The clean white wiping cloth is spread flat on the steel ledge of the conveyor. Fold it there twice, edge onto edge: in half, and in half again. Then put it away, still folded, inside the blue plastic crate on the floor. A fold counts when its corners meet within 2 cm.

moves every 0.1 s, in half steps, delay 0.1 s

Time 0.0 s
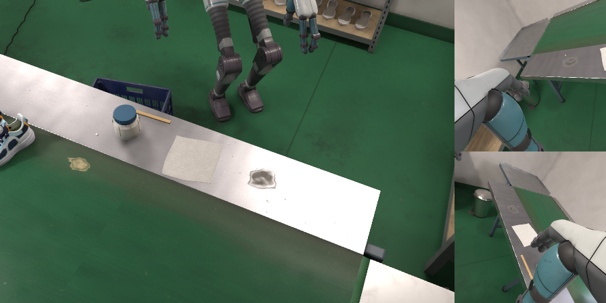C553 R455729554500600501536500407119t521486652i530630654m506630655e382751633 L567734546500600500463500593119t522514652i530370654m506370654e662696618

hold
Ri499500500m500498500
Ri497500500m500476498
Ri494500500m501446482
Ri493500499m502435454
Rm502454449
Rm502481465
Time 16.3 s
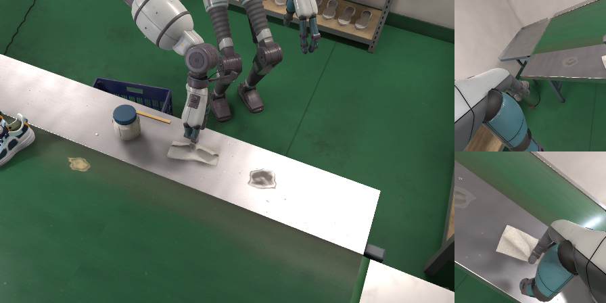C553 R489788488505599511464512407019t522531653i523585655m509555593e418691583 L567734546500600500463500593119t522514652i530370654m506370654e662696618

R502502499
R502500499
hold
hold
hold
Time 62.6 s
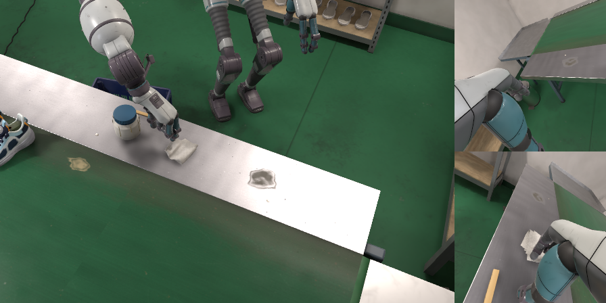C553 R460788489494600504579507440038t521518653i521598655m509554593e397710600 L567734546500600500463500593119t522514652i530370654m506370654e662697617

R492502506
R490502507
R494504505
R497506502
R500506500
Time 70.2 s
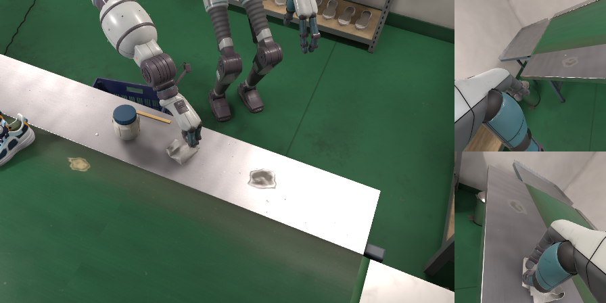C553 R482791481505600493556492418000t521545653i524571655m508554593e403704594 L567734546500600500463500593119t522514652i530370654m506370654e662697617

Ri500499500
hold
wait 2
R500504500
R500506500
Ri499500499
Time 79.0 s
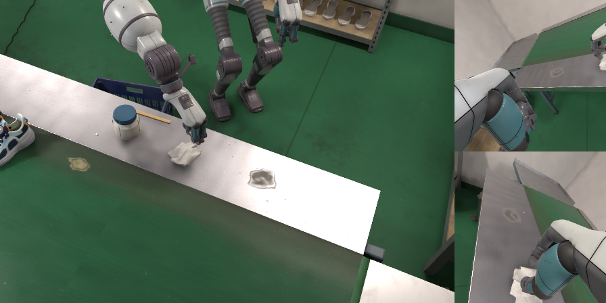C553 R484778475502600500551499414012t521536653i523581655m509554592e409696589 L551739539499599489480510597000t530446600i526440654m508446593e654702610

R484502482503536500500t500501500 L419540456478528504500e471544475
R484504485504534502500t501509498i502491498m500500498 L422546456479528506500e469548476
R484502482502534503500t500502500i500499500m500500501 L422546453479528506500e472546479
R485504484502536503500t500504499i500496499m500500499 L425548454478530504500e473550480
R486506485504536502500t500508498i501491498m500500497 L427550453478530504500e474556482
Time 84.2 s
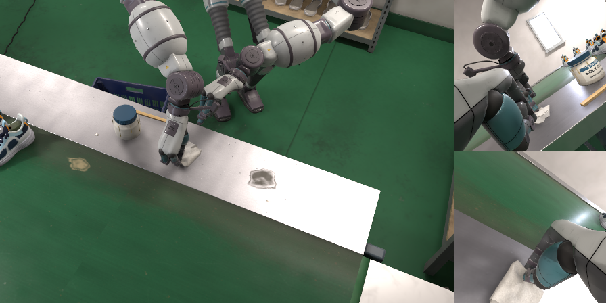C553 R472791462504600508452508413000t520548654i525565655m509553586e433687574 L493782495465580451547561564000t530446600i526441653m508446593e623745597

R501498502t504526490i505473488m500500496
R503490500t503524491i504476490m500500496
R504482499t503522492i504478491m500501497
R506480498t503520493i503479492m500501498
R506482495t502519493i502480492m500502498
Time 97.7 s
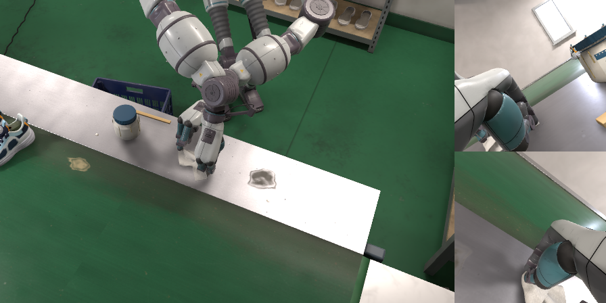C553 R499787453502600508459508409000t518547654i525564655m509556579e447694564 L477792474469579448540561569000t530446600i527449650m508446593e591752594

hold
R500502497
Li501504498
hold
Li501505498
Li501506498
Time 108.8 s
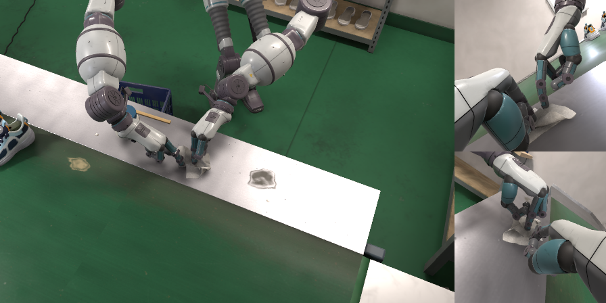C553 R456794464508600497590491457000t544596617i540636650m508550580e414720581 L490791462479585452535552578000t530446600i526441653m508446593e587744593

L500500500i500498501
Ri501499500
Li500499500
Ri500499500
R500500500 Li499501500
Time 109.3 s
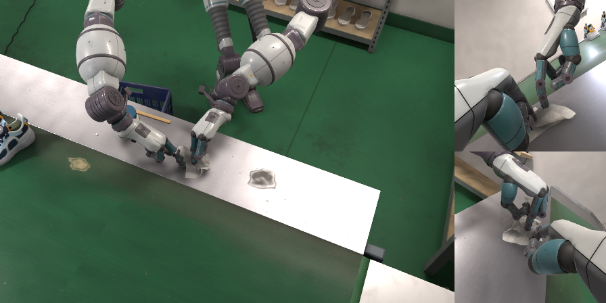C553 R456794464508600497590491457000t544596617i541636649m508550580e414720581 L489791462479585452535552578000t530446600i526440654m508446593e587745593

Li499499500
R500502500 Li499500500
R500506500 L502504499i500501500
R500510500 L504506499502500499500
L512504499504500499500
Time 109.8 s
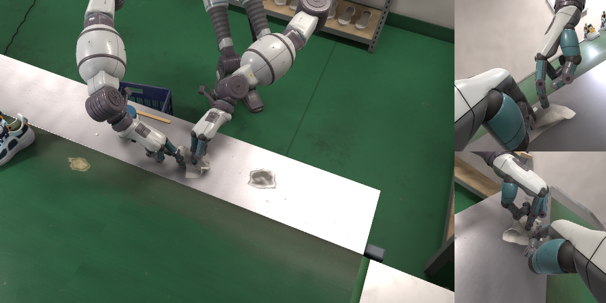C553 R456794464508600496590491457000t544596617i540636649m508550580e414721581 L490792462479586453536552578000t530445600i526439654m508446593e587745593

Ri500500501 L520504497508500497500
L524504499509500496500i500502499
Ri499497501 L524504499509500496500i500503499
L523504500509500496500
Ri499495502 L523504498509500496500i500504499
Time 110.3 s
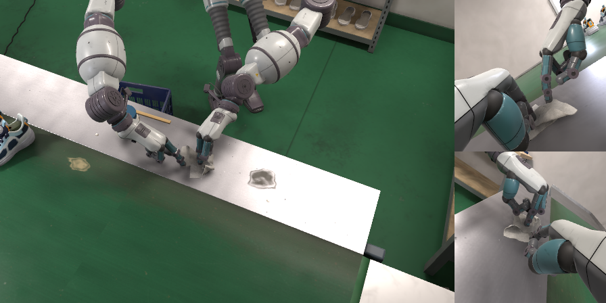C553 R456795464509600496590491457000t544596617i541639648m508550580e414721581 L495792463482589459537545581000t530445600i525438654m508446593e590740592

R499508498i499495502 L525504496509500496500
Ri499494502 L524506499509500496500i500504499
Ri499494502 L524506499509500496500i500504499
L524506499509498496500
Ri498493503 L526504498509498496500
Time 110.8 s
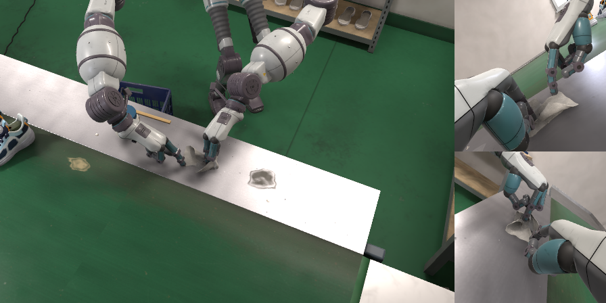C553 R457795464509600496590490457000t544596617i541638649m508550580e414721581 L501791463484592465538539584000t530446600i526440654m508446593e592737592

L522504499508500497500
Ri498493503
Ri498493503 L503506498i500503499
Ri499493503
Ri499492503 L502506499502500499500
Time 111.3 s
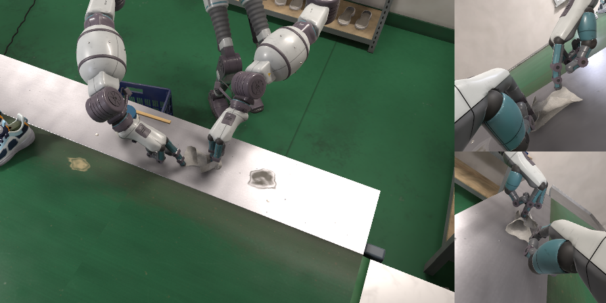C553 R457795464509600496590490457000t544596617i540637649m508550580e414721581 L504791463486594468539535585000t530446600i526441653m508446593e593736591

L502506499
hold
Ri498492502
Li500502499
L509506498
L517506500e516510501
L523506500i500501500e522516503
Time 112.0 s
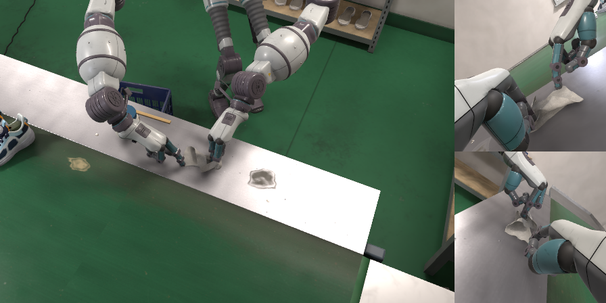C553 R457795464509599496590490457000t544596617i540635650m508550580e414721581 L505791464486594469539534586000t530446600i526441653m508446593e595736592

L523506500e525516504
Ri499494502 L524506499e521512502
L524504499
L526498501
Ri499495502 L523488500
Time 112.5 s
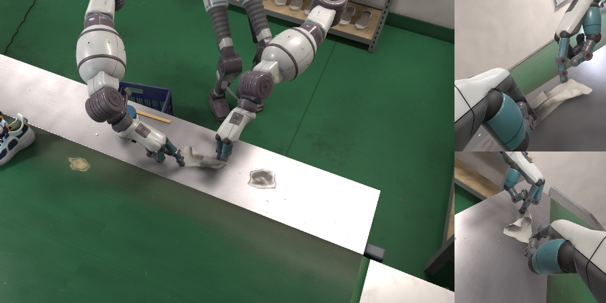C553 R457795464509599496590490457000t544596617i540635650m508550580e414721581 L511791464486594469539534586000t530446600i526441654m508446593e602738592

L520472500
L513458500i499500500
L507454500i500499500
Ri499496502 L502460499
Ri500496502 L500478497e500480497
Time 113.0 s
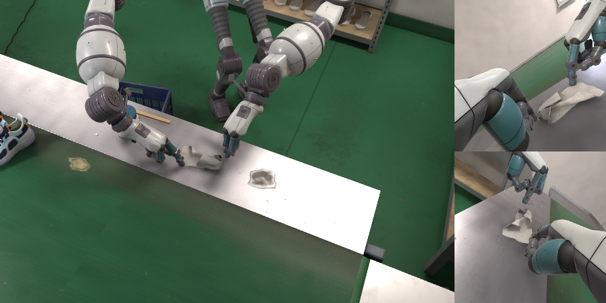C553 R456794464509599496590490457000t544596617i540635650m508550580e414721581 L515782464486594469539534586000t530446600i526440654m508446593e606734592

R499510498 L499492498i500499500
Ri500497501
hold
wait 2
Ri499498501 L502504499
hold
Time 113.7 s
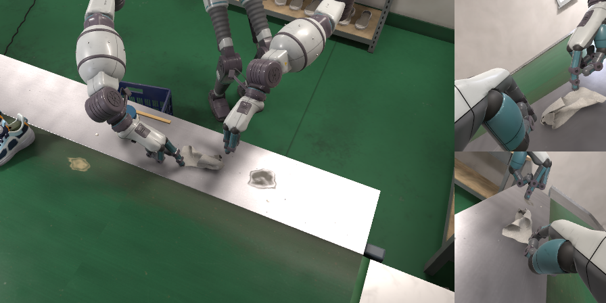C553 R456794464510599496590490457000t544596617i540635650m508550580e414721581 L515780464486594469539534586000t530446600i526441653m508446593e606732592

L500502497
Ri499498500 L500502497
hold
hold
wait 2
L480502503
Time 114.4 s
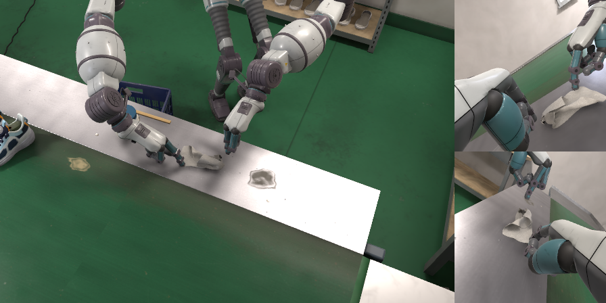C553 R456795464509599496590490457000t544596617i540636649m508550580e414721581 L515780464486594469539534586000t530446600i526441653m508446593e606732592

L460504507
L447510510
Ri500498502 L450514510
L459522509
L469528506
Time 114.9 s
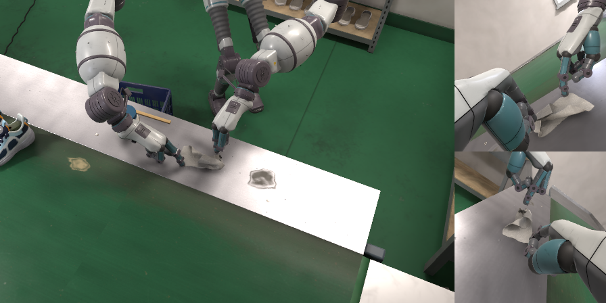C553 R456795464509599496590490457000t544596617i540637650m508550580e414721581 L505782467486594469539534586000t530446600i526441653m508446593e598734592

L483522500
hold
Ri499496501
hold
hold
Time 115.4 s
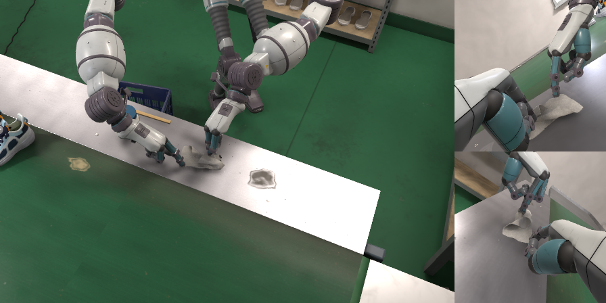C553 R456795464509599496590490457000t544596617i540637650m508550580e414721581 L502785467486594469539534586000t530446600i526441653m508446593e596736592

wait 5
Ri500496501
L500506500
Ri500495501 L497516500e497500500
L497526500
L497524500
Ri499496502 L502522499
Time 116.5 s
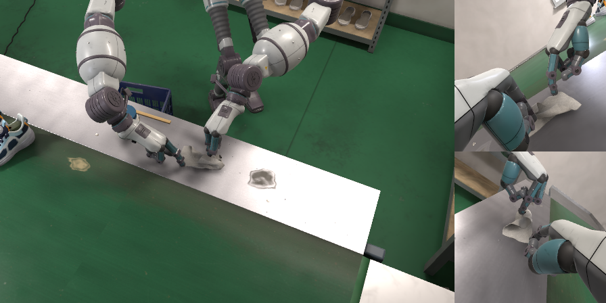C553 R456795464509600496590490457000t544596617i540636649m508550580e414721581 L501789467486594469539534586000t530446600i526441653m508446593e596737592

L512514496
L519510496
Ri499496502 L524504495
L525502494
L527502492
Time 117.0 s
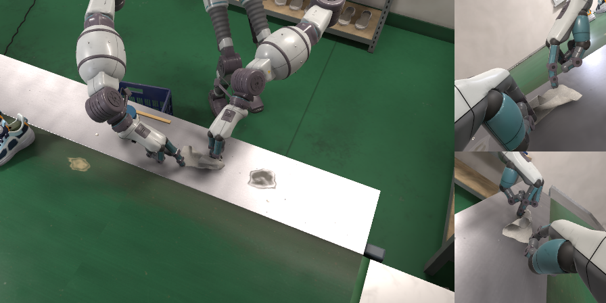C553 R456795464509599496590490457000t544596617i540636650m508550580e414721581 L505791467486594469539534586000t530446600i526441653m508446593e599739592

L526506491
L524506492
L522506493
L521506494
L518506494i499498501e510494500
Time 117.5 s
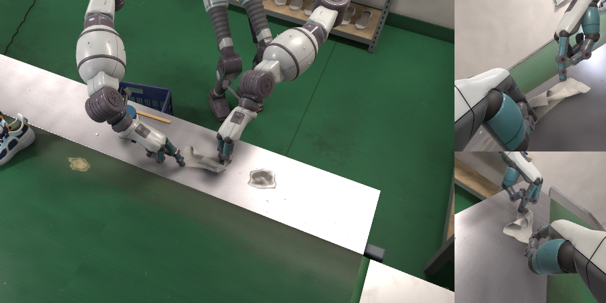C553 R456794464509599496590490457000t544596617i540636650m508550580e414721581 L512792465486594469539534586000t530446600i526440654m508446593e603739592

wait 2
Li499500500
Li500501500
hold
R498496501i500496501
R498474501
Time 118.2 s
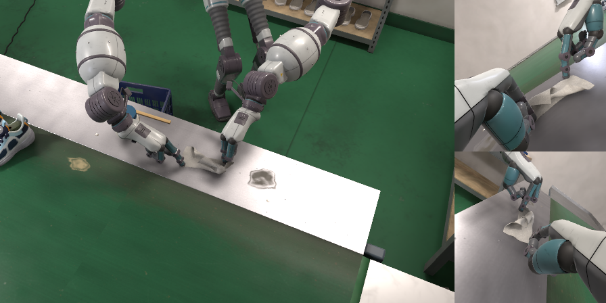C553 R456794464509600496590490457000t544596617i540636650m508550580e413721582 L514792464486594469539534586000t530445600i526439654m508446593e603738592

R513458498501502504500 Li500502499
R536452495502504506500i500502499
R557464492503506508500i500503499
R567478489503506508500i500503499 L502506499i500502499
R571490484502504503500 Li500501500
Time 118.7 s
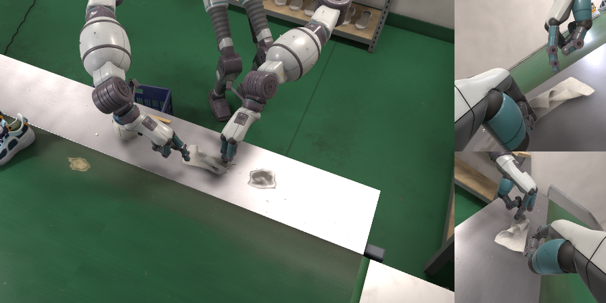C553 R465785463504600498589495454000t544596617i540635650m508550580e416715580 L514792464486594469539534586000t530445600i526440653m508446593e603738592

R568500481501502502500 Li500501500
R563508477 Li500502499
R555514476 L500506500
R538514481
R518508491 Li500501500
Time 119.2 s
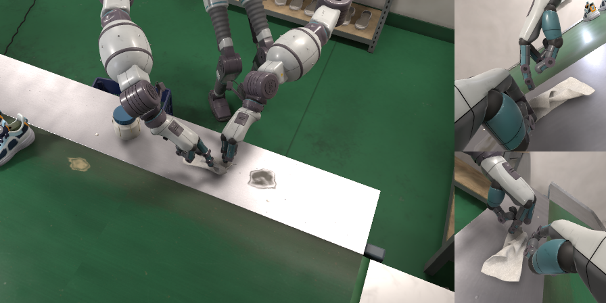C553 R482786458503600499588497453000t544596617i540636650m508550580e426714572 L514792464486594469539534586000t530445600i526441653m508446593e604738592

L497506500
Li500502499
Li500501499
R498500501 L500504500i500502499
R482494513 L500494500i500503499
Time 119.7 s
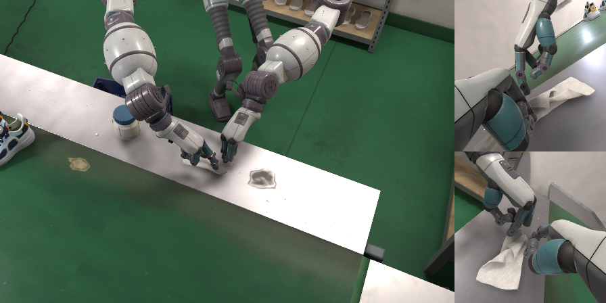C553 R483786457503600498588497453000t544596617i540636650m508550580e426714572 L514792464486594469539534586000t530445600i526441653m508446593e604738592

R465486527 L500480500i501504499
R452484536 L496466501497500500500i500502499
R451488542 L492464503494500502500i500501500
R454502545 L486470508491500504500i500499500
R457512545 L479480508488500507500
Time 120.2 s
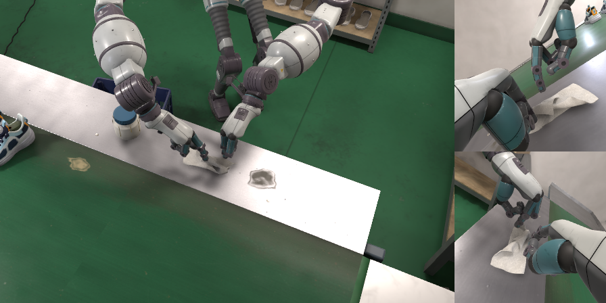C553 R474783465503600498588497453000t544596617i540636650m508550580e416713580 L513786465486593467539536585000t530445600i526444652m508446593e605736592

R463522541 L472490509489500506500i500499500
R471526535 L470500510i500500501e492504499
R486518521 L470508510
R493508508 L473512508
L482510503i500499501
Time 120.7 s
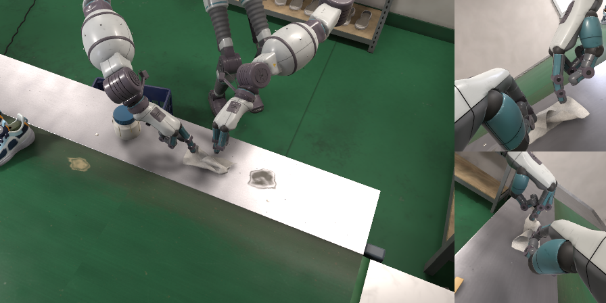C553 R465788475503600498588496453000t544596617i540636650m508550580e406715589 L505784467483590461537543582000t530445600i526443653m508446593e604738592

R502500499 L494504502
R502500499 Li499499501
Li499499500
R500500500
hold
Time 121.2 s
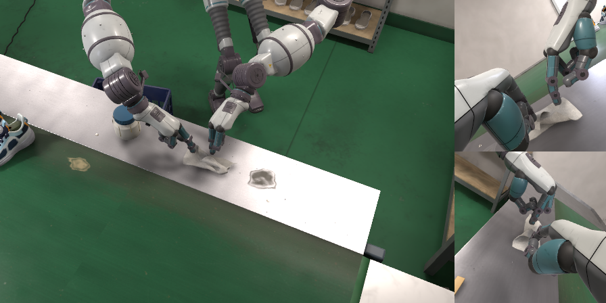C553 R465788475503600498588497453000t544596617i540636650m508550580e406715589 L504785468483590461537543582000t530446600i526440654m508446593e603739592

Li500499500
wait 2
R502504499 L502504493
R502508496 L505510486
R504512495 L505516484
R502514496 L505518486
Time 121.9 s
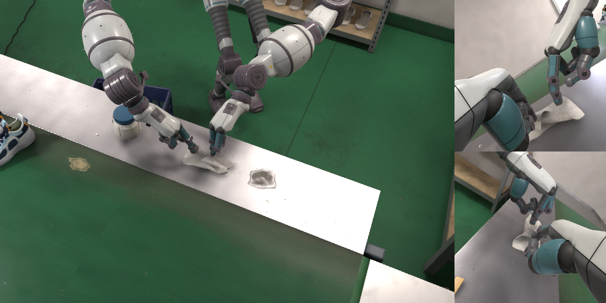C553 R465789474503600499588497453000t544596617i540636650m508550580e407715588 L504786466483590461537543582000t530446600i526441653m508446593e601740592

R500514497 L502518493
R499514498 L500516497
R500512500 L500512500
R498508501 L500510500
hold
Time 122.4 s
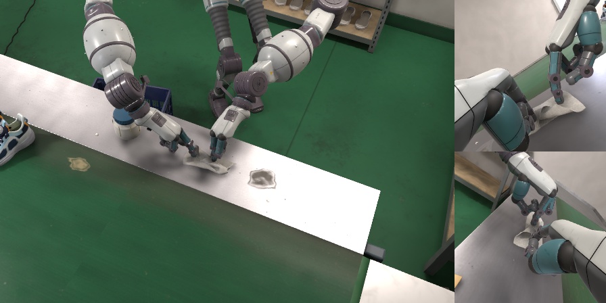C553 R466793474503600499588497453000t544596617i540636650m508550580e407716587 L505790464483590461537543582000t530446600i526441653m508446593e600742593

R500502500
hold
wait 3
Ri500501500 L498500501
hold
hold
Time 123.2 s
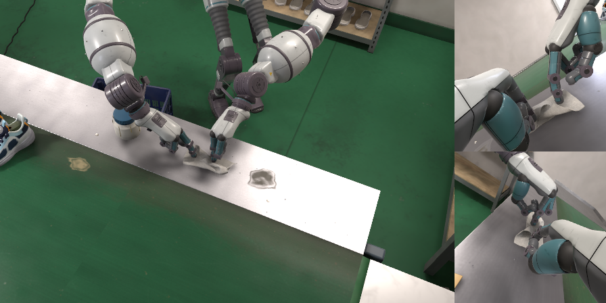C553 R466793474503600498588497453000t544596617i540636649m508550580e407716587 L505791464483590461537543582000t530446600i526441653m508446593e600742593

hold
R500504500i500499500 L500502500
R500510500 L500508500
R500512500 L505510496
L512508493502500499500
R499508498 L520508490503500498500
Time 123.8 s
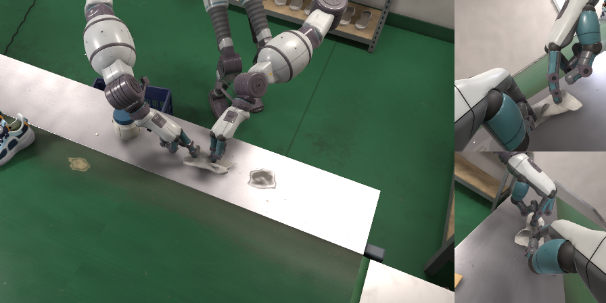C553 R466794474504600498588496453000t544596617i540637649m508550580e407717587 L505792464483590461537543582000t530446600i526440654m508446593e600743593

Ri500498501 L523506488506500498500i500498501
Ri500497502 L524506489
Ri500496502 L524506489503500498500i499499500
Ri500495502 L524506489505500496500
Ri500494502 L526504488i500501500
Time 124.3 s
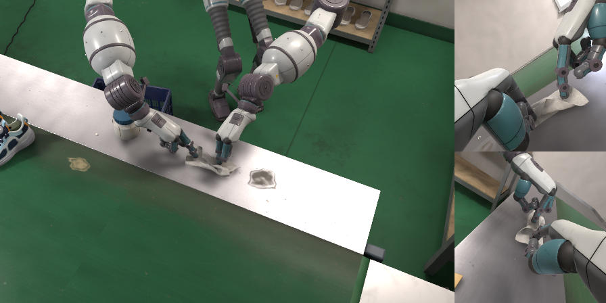C553 R466794474504600498588495453000t544596617i540639649m508550580e407717587 L510792463484592464538540583000t530446600i526439654m508446593e601741593

Ri500494502 L526504488505500496500
Ri500493503 L524504489506500498500
R497508500i499493503 L524504489
L524502489503498498500i500501500
R498508501i499493502 L518504491503498498500
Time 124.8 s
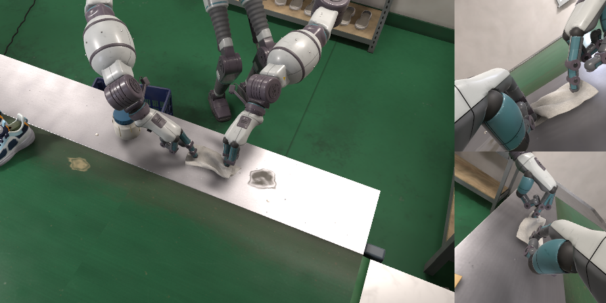C553 R466794474505600498588495453000t544596617i541638649m508550580e407717587 L516792460485593467539536585000t530445600i526440654m508446593e601739592

Ri499492503 L511504494503500498500
R497508500501500504500
hold
Ri499492502 Li500501499
R498502497
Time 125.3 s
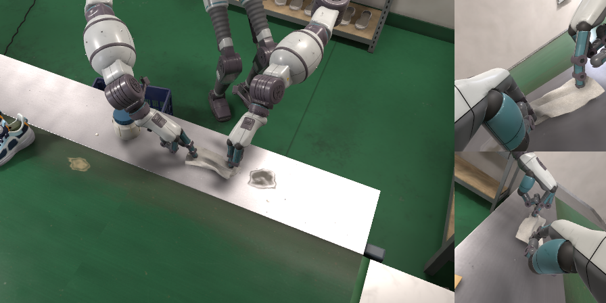C553 R466794474504600498588495452000t544596617i540637650m508550580e407717588 L518792460486594469539534586000t530446600i526440654m508446593e601739592

R496490495
R494486485 Li499500500
R490490467i500500501 Li499499500
R492502466i500505499
R496516481i500506498 Li499500500
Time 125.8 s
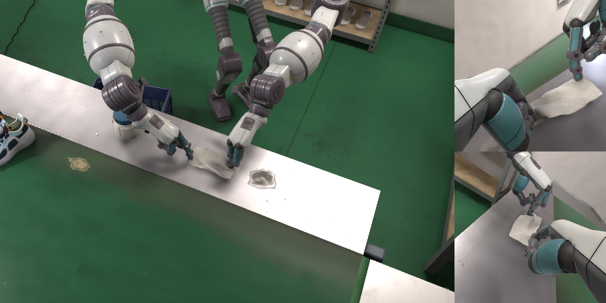C553 R464791469503600498588496453000t544596617i540631652m508550580e410716585 L519792459486594469539534586000t530446600i526441653m508446593e601739592

R498520494
R499518498
R500518500 L499504498
Ri500498501 Li500501500
hold
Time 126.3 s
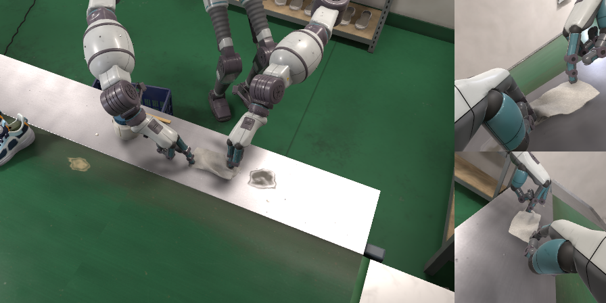C553 R464794468505600498588495452000t544596617i540639648m508550580e412717583 L519792460486594469539534586000t530446600i526440654m508446593e601739592

Ri500496502
hold
Ri500495502 Li500502499
Ri500495502
Ri500494502 Li500501500
Li500501500
Ri500494502
Ri500493502
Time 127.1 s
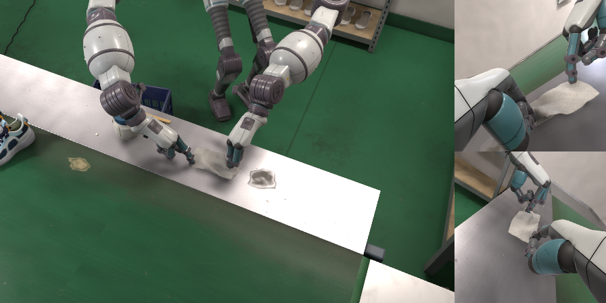C553 R464794468505600497588494452000t544596617i540638649m508550580e412717583 L518792460486594469539534586000t530445600i526441653m508446593e601739592

Ri500493503 Li499500500
hold
Ri500493503
Ri500493503
Ri500492503
hold
L502504496
L506504495
Ri500492502 L511504494
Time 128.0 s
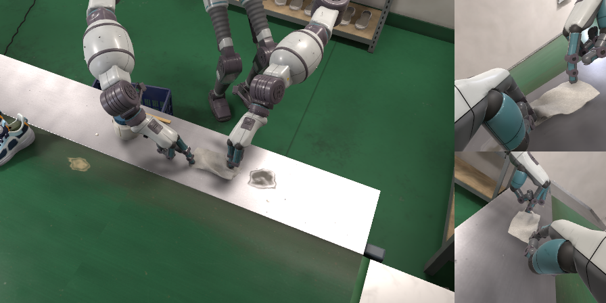C553 R464794467505600497588494452000t544596617i540637650m508550580e411717583 L519792459486594469539534586000t530446600i526440654m508446593e601739592

L512504493i500501500
L514504492
R497514500 L514504492
Ri499492503 L514504492
L512504493i500501500
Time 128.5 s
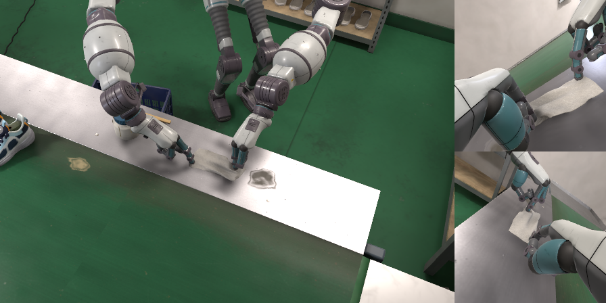C553 R464794467505600497588494452000t544596617i541636649m508550580e412717583 L523792458486594469539534586000t530445600i526441653m508446593e602739592

L512504493
hold
Li500501500
Ri498493503
hold
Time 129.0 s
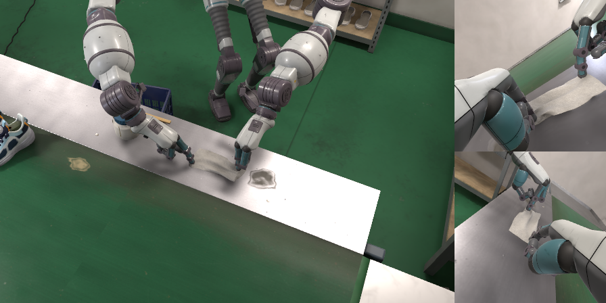C553 R464794467505600497588494452000t544596617i541636649m508550580e412717583 L524792457486594469539534586000t530446600i526440654m508446593e603739592

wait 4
Li500501500
Li500502499
Li500501500
hold
hold
Ri499493502
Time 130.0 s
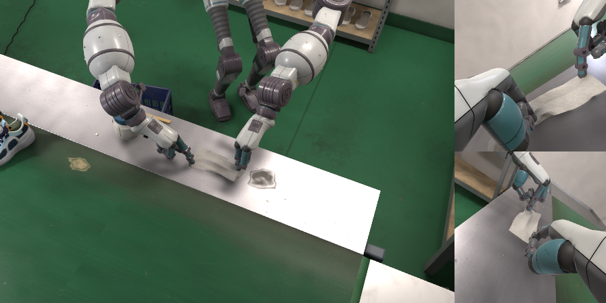C553 R464794467505600497588494453000t544596617i540636650m508550580e412717583 L524792457486594469539534586000t530446600i526441654m508446593e602739592

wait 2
L499488498
L497472500
L484472505
L467482513
L456492515i500499500
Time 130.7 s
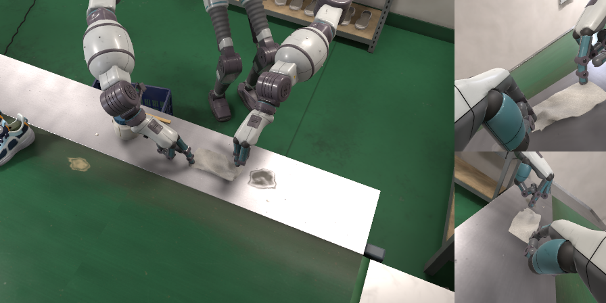C553 R464794467505600497588494453000t544596617i540636649m508550580e412717583 L521786459486594469539534586000t530446600i526441654m508446593e603737592

L458498514
L461504515e490492500
L465508514
L479506508
hold
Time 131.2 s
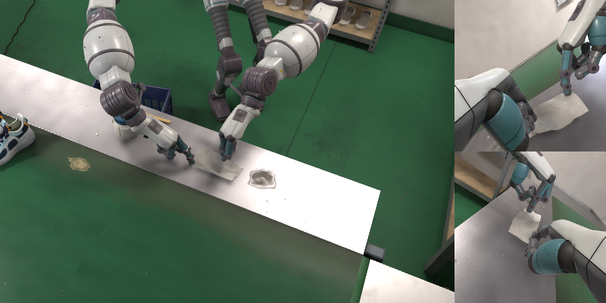C553 R464794467505600497588494453000t544596617i540636649m508550580e412717583 L511786463486594469539534586000t530446600i526441653m508446593e600736592

L500502497
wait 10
Ri498493503
hold
hold
hold
hold
hold
hold
Ri499493502
hold
hold
hold
hold
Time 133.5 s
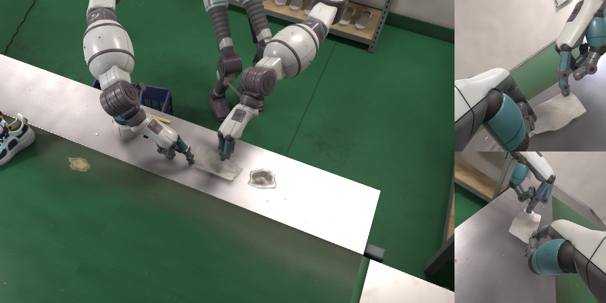C553 R464794467505600497588494453000t544596617i540636650m508550580e412718583 L512786463486594469539534586000t530446600i526441653m508446593e600736592

hold
hold
Ri499494503
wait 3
Ri499493502
hold
Ri499494501
hold
hold
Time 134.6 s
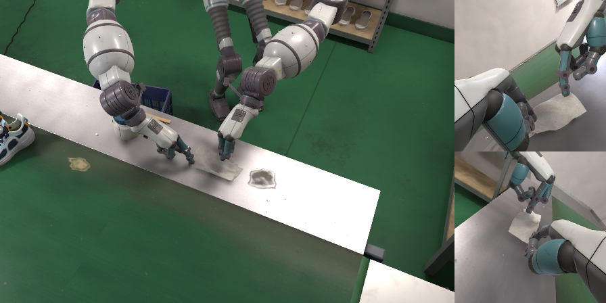C553 R464794467505600497588494453000t544596617i540636649m508550580e412718583 L512786463486594469539534586000t530446600i526441653m508446593e600736592

hold
hold
Ri499493503
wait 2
R498496501 L516492515489500506500
R500478500 L535484536478500511500
R506462498 L551484551480500510500
R514452495i500502499 L551488561488500507500
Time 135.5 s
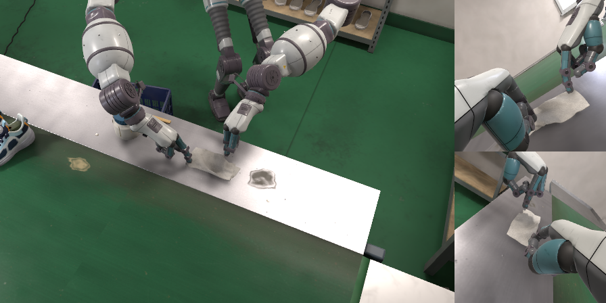C553 R464790467504600498588496452000t544596617i539630652m508550580e411715583 L517783469482589459537545581000t530446600i526441653m508446593e617740595

R520456493i501505498 L551494567
R528464487i501506498 L548500567498502501500e587516532
R531474484 L545502566e580508533
R530480487 L543502567e573510533
R520488493 L535502559e560508530
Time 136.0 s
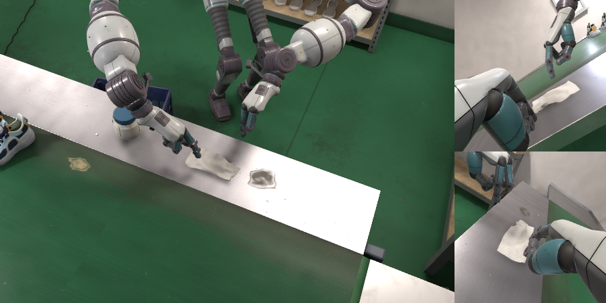C553 R471781464503600499588497453000t544596617i540636650m508550580e416711580 L530782487480587456536549580000t530446600i526441653m508446593e641746604

R505496496 L528502547
L514502525
L505502506
hold
hold
